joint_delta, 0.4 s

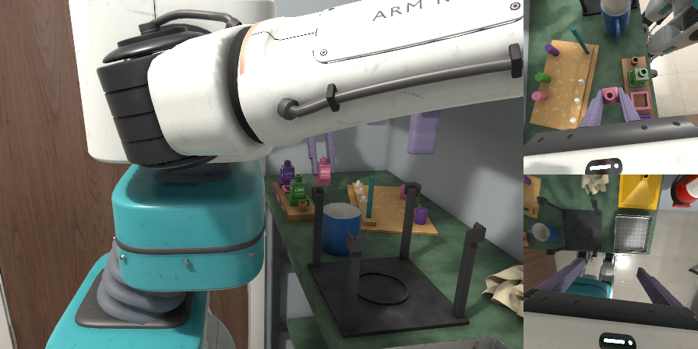R joints 103 32 -57 122 -57 115 -79, 277 -126 331, 0 0 -100, 0 -100 0, 128. L joints -29 69 37 100 99 -96 -82, 326 458 92, 6 -43 -90, -99 -13 0, 33. Torso joints 334. Base. Camera 101 -575 427, 6 95 -32, 100 -6 1

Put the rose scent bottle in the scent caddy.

R498501499503498499500500 L407416628550470438452491 T502
